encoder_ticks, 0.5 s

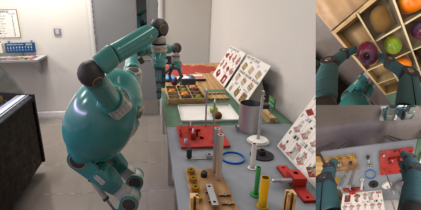R joints 70 135 1 109 144 -112 -55, 288 -350 308, 0 0 -100, 0 100 0, 126, tips 0 -75 146, 12 74 147, -12 74 147. L joints 110 128 -78 102 -72 95 -29, 344 566 103, -5 2 -100, 86 -50 -6, 77, tips 0 28 143, 12 -30 149, -12 -103 128. Torso joints 336. Base. Camera 346 -1449 629, -6 94 -33, 100 5 -2
2843,3581,2056,3288,3681,768,1421,126,0,-75,146,12,74,147,-12,74,147,3302,3505,1160,3214,1225,3133,1721,77,0,28,143,12,-30,149,-12,-103,128,336,0,0,2048

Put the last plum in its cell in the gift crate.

2842,3583,2057,3287,3682,768,1421,126,0,-75,146,12,74,147,-12,74,147,3308,3545,1101,3184,1210,3102,1638,63,0,24,142,12,-24,147,-12,-103,128,335,0,0,2048
